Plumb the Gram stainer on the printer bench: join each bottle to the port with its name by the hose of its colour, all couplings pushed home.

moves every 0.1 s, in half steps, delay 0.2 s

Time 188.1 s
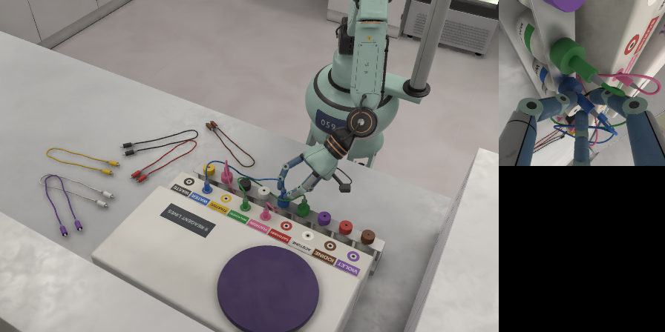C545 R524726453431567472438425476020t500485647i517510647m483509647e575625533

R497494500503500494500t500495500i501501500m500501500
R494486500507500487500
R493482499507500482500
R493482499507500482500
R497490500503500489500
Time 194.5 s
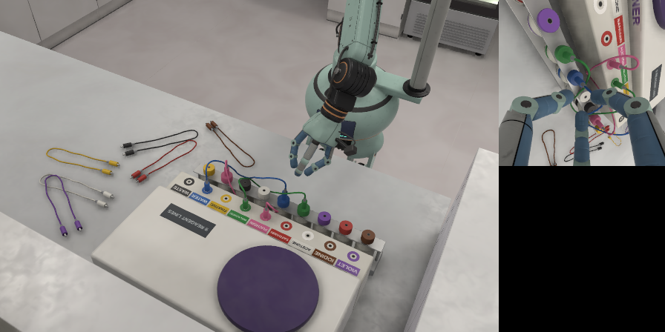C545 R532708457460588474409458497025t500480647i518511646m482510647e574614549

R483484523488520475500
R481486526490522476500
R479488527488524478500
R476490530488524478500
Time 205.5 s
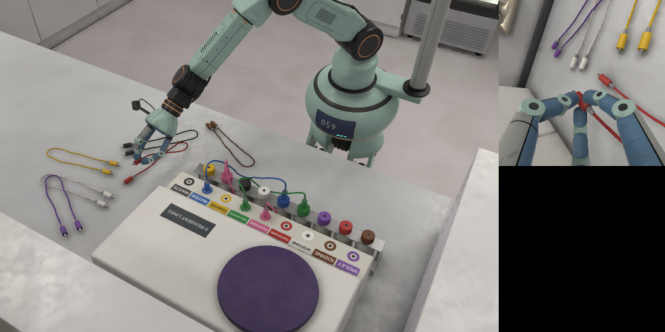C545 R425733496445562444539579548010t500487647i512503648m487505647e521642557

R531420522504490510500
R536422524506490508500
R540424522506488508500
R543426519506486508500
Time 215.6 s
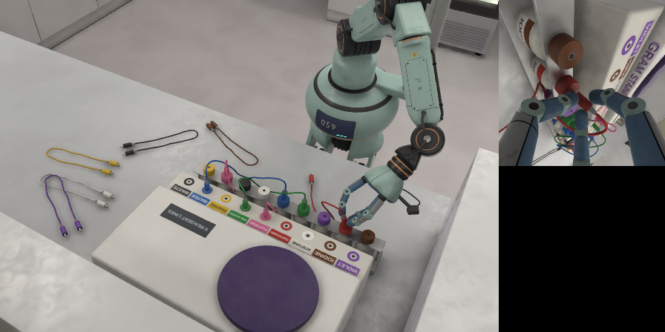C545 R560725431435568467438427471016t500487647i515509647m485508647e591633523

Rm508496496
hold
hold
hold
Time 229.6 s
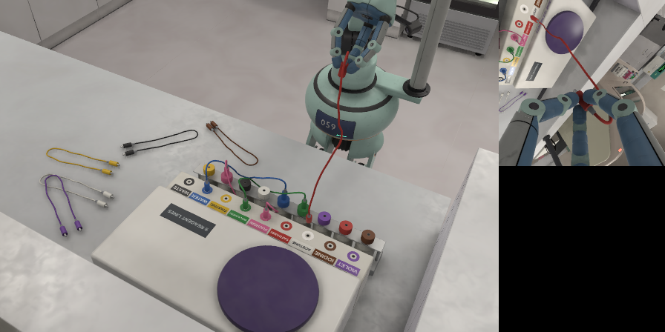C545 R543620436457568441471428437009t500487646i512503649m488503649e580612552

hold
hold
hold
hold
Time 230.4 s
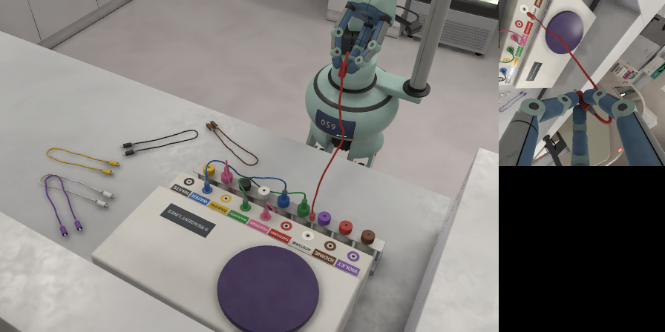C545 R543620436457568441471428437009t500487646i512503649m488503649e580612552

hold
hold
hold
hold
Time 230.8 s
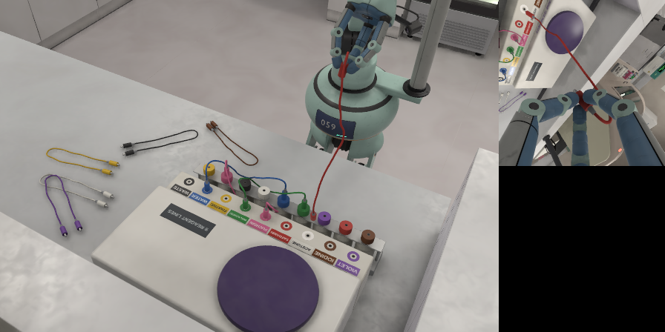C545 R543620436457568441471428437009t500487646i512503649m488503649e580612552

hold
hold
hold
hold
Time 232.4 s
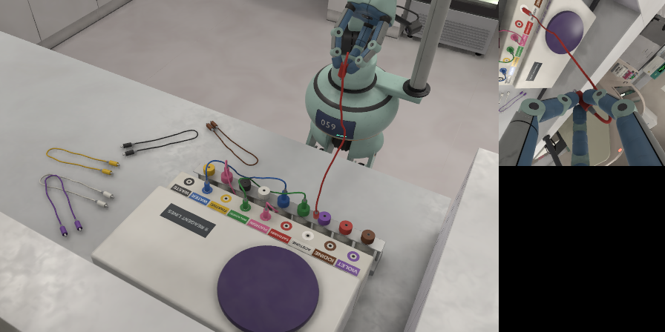C545 R543620436457568441471428437009t500487646i512503649m488503649e580612552

hold
hold
hold
hold
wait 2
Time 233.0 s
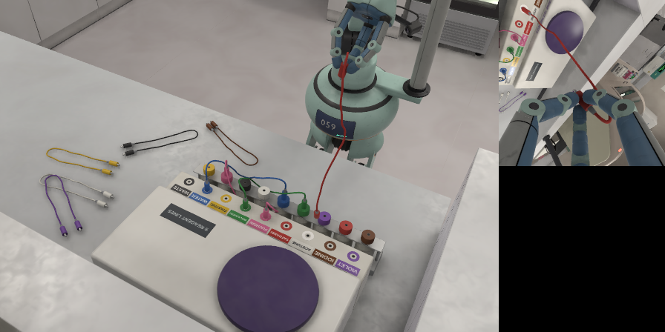C545 R543620436457568441471428437009t500487646i512503649m488503649e580612552

hold
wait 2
R503498514500502500500
R506498531501502499500
R513498552501502499500
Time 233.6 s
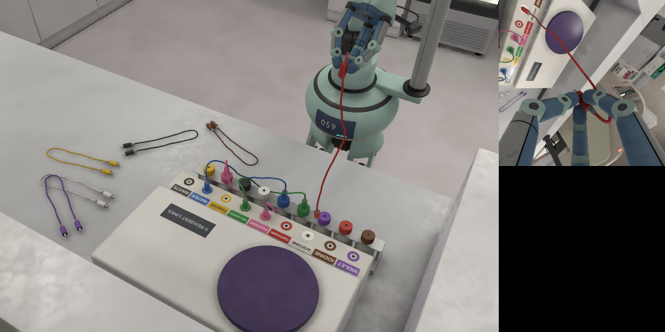C545 R543621436457568441471428437009t500487646i512503649m488503649e580612552

R516500563503504497500
R518500568503504497500
R515500565500504497500
R514500566500504497500
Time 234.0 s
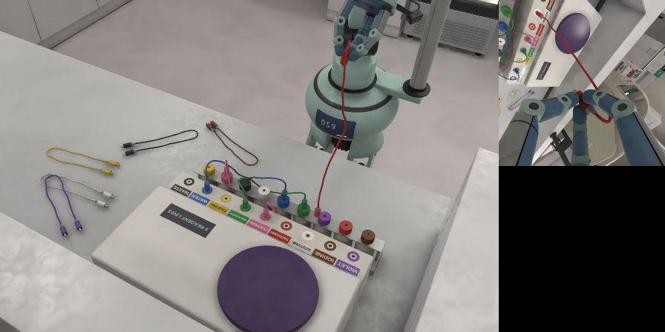C545 R546620448457569442469429437009t500487646i512503649m488503649e581607563

R515498568500506497500
R518500568500506497500
R517502566500504497500
R518506568499504496500
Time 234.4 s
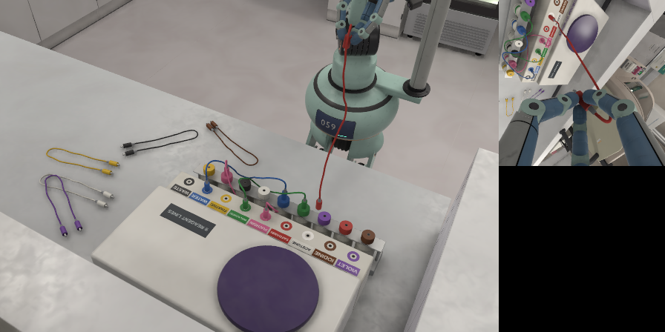C545 R549620463456569443465428439009t500487646i512503649m488503649e583603579

R517508569496504496500
R515508568496506496500
R514512569496506496500
R512518568496506496500
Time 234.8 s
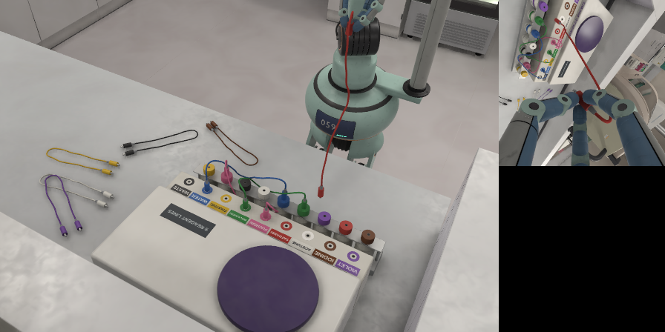C545 R553622478456569442462427443009t500487646i512503649m488503649e583602595

R511522566496508496500
R509532559496510496500
R505542552496512496500
R502552544496512496500
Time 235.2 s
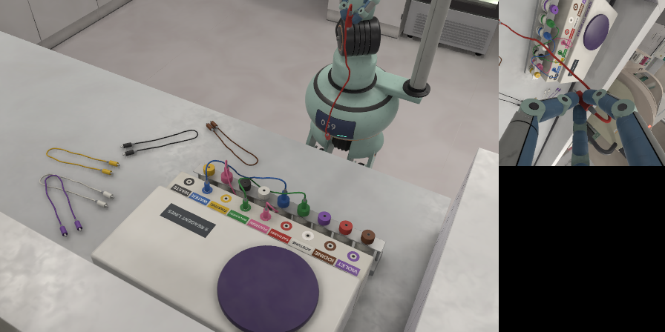C545 R556626492454567442457426448009t500487646i512503649m488503649e582604611

R502558538497512497500
R503562531500512497500
R505566524500512497500
R507568513503510497500
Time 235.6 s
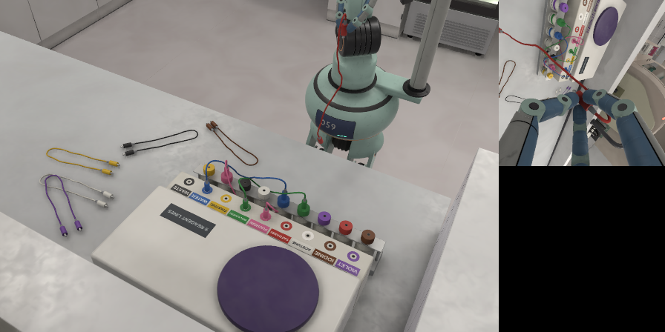C545 R556638502451566444451425455009t500487646i512503649m488503649e580607622

R509566503504508499500
R508568494506508500500
R511568486508506500500
R515564473508506500500
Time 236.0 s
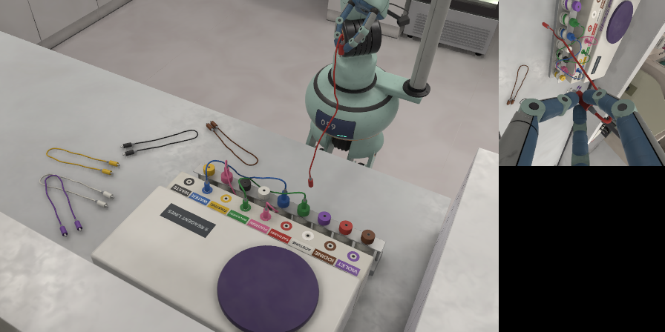C545 R558653504447568449447427457009t500487646i512503649m488503649e578607623

R518556462507504501500
R518550453506502500500
R520544450504502501500
R520540447504502501500
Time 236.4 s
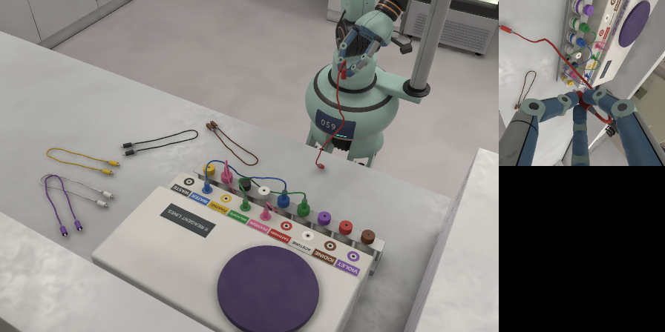C545 R561666498445570455446429455009t500487646i512503649m488503649e578604611

R520534445503502500500
R519532440
R519530437499502501500
R517528436
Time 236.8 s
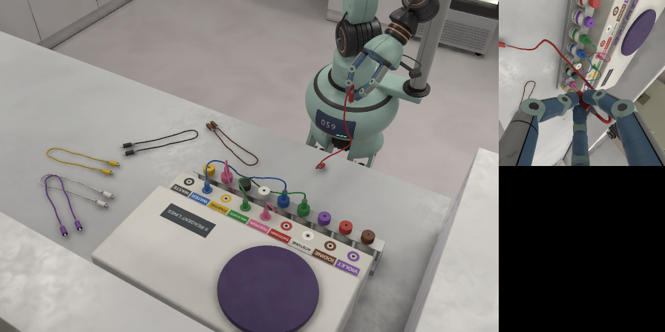C545 R565675486444571458445430454009t500487646i512503649m488503649e581602594

R515528436499502501500
R510530438497504500500
R506530439497504500500
R503530439497504500500
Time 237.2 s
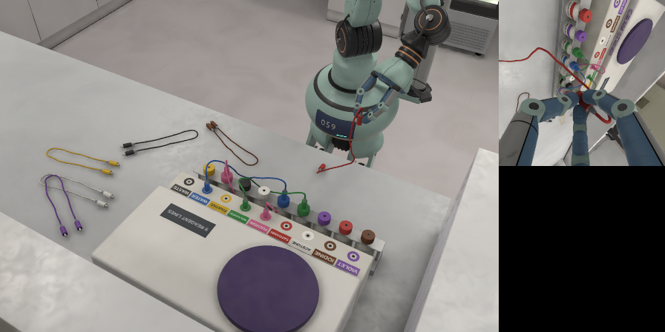C545 R569681472442571459445429456009t500487646i512503649m489503649e585603577

R503530439497506500500
R499532441494506500500
R493534438494506500500
R491534441494508500500
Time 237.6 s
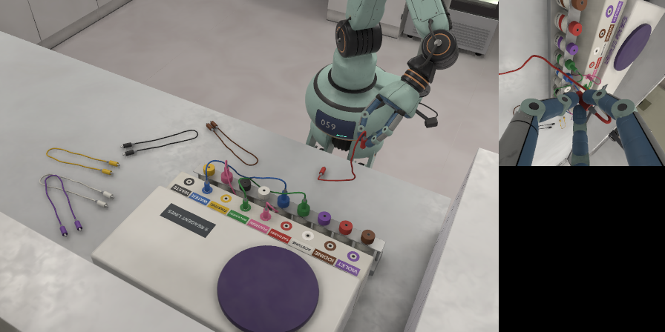C545 R569688458440570461443429460009t500487646i512503649m489503649e588607562

R488536441493508502500
R489538442493506502500
R488540444494506500500
R485544449494508500500
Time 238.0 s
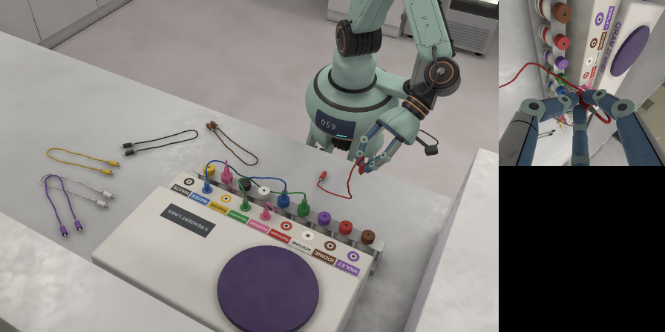C545 R567696445438568462441427466009t500487646i512503649m489503649e590614547

R482550458494508500500
R484558471497506500500
R487564482500504500500
R490564490504504501500
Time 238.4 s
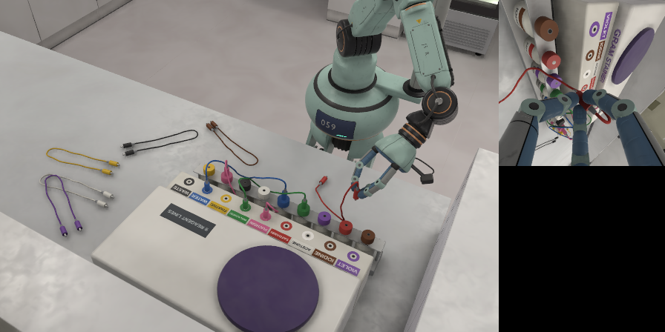C545 R564706434435567464438426473009t500487646i512503649m489503649e591623535

R494558497506502503500
R497542500504500501500
R500526500503500500500
R500514500
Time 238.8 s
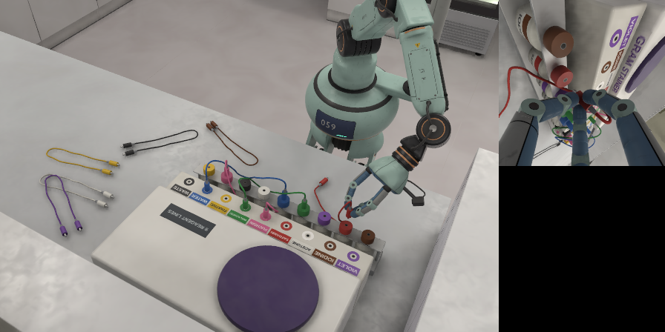C545 R562720433434568467439426472009t500487646i512503649m489503649e592630526

hold
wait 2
R501502499
R501504496500500503500
R501506496499500504500
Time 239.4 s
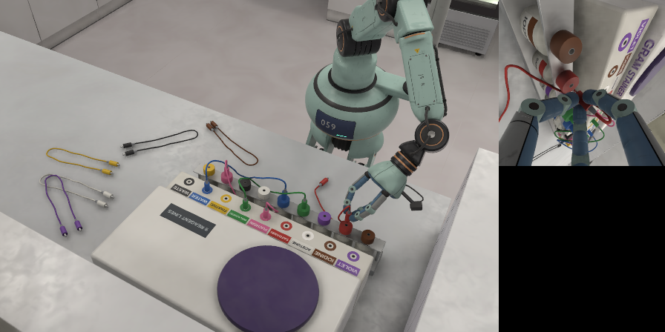C545 R562722433434568468438427471009t500487646i512503649m489503649e592632525

R501506499
R501506499
hold
R499504499
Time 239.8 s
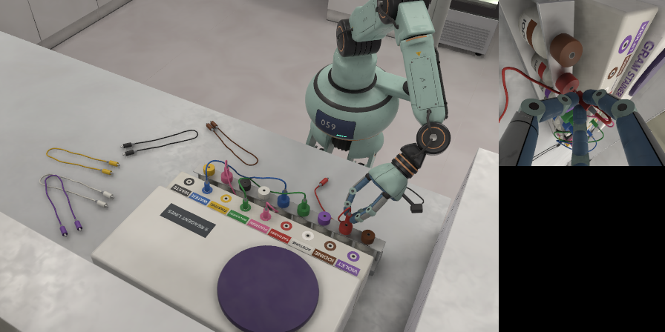C545 R562723432433566468440425472009t500487646i512503649m489503649e592633524

R500506500
R500506500
R500504500
R500504500
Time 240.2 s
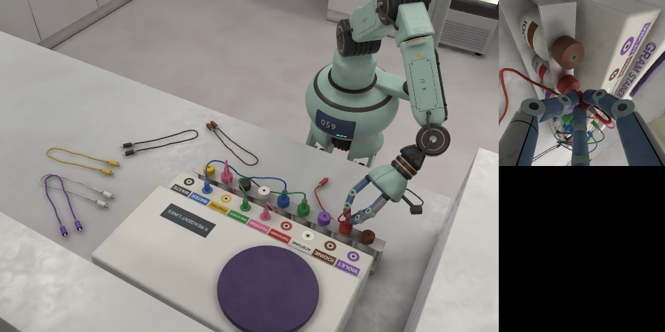C545 R562724432433567468440425472009t500487646i512503649m489503649e592634523

R500506500
R501506499
R501506499
R500506500
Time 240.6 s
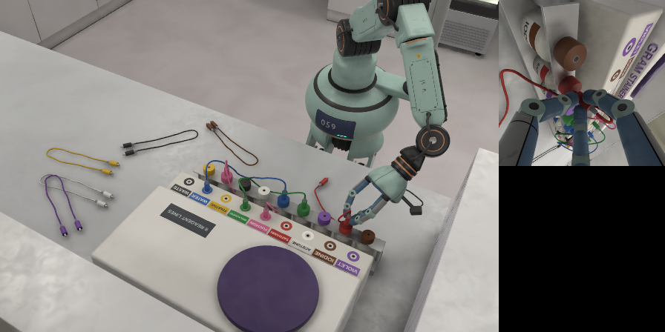C545 R562725432433566468440425472009t500487646i512503649m489504649e592634523

R500508500
R500500500
hold
R499500499
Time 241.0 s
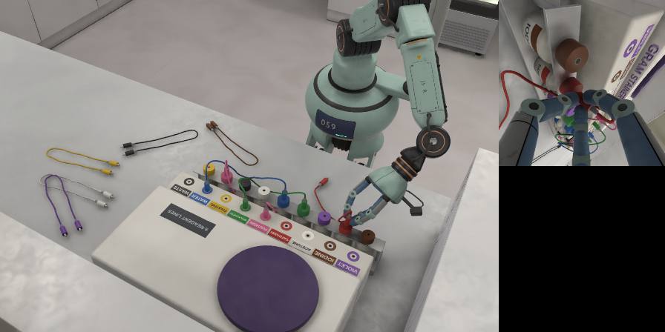C545 R562726432433566467440425472009t500487646i512504649m489505649e593634522

hold
hold
hold
Ri500501499m500501499
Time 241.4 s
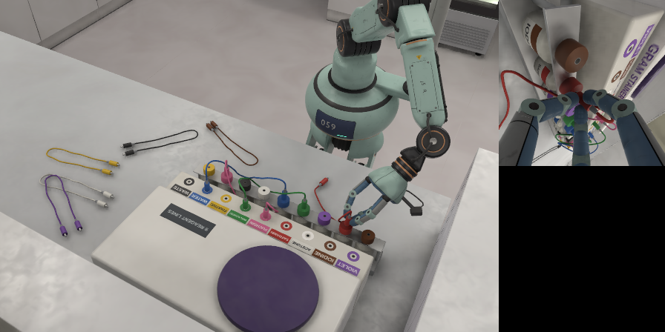C545 R562725432433566468440425472009t500487646i512503649m489505649e593634522

Ri506504500m494504500
hold
Ri506504500m494504500
Ri502502500m498502500
Ri500502499m500501499
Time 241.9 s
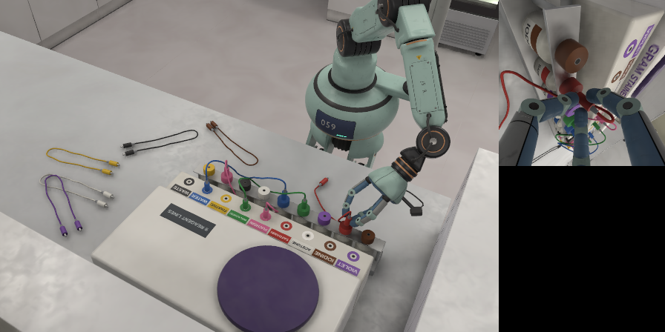C545 R562725432433566468440425472016t500487646i516506648m484508649e593634522

Rm501500498
Ri499501499
hold
Ri500501499
hold
Rm500501500
R497500500t500493500i501501500m499501500
R496496499503500494500
R494490497507500487500
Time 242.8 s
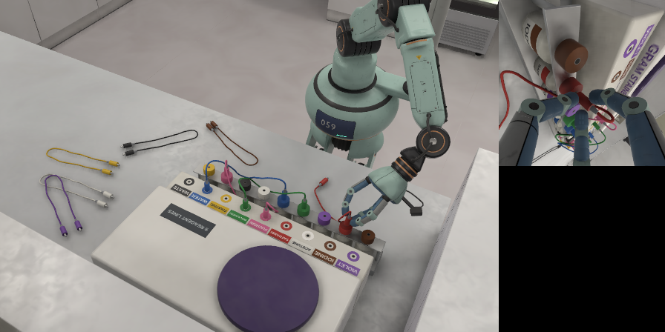C545 R562725432433566468440425472018t500487647i517509647m484509647e593634522

R494484494508500483500
R494484494508500483500
R494490497505500489500
hold
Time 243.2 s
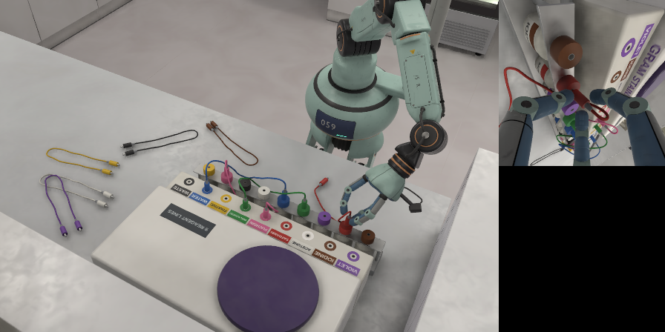C545 R561723431439574471433433468024t500480647i517510647m483510647e590633524

R500500500
hold
Ri494497501m506497501
Ri490495497m510494496
Ri490494496m511494495
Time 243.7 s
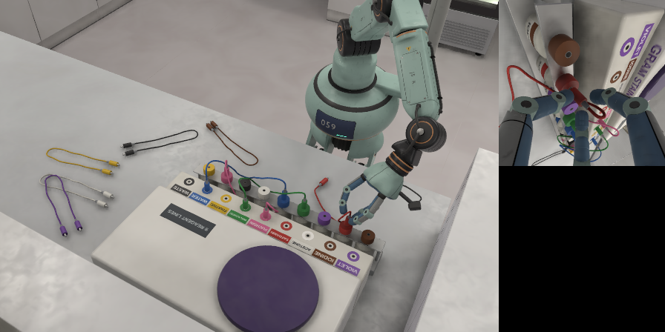C545 R561723431442576472431436467024t500480647i517510647m483510647e589632524

Ri489493494m512493494
Ri489494494m511494494
Ri488495493m511495494
Rm511496494
